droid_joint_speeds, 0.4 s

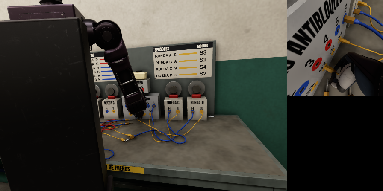R joints 13 16 -5 79 7 -69 127, 525 -258 31, 62 39 -68, -20 -76 -62, 0, tips 15 29 90, 16 46 92, 5 38 52, -9 36 47, -18 35 42. Torso joints 884. Base. Camera -543 -204 423, 97 -11 -22, -13 -99 -7

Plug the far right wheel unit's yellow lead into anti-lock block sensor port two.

[-0.04, 0.00, 0.01, 0.07, 0.00, -0.03, 0.01, 1.00, 0.000, 0.000, 0.000, 0.000, 0.000, 0.000, 0.000, 0.000, 0.000, 0.000, 0.000, 0.000, 0.000, 0.000, 0.000, 0.000, 0.000, 0.000, 0.000]
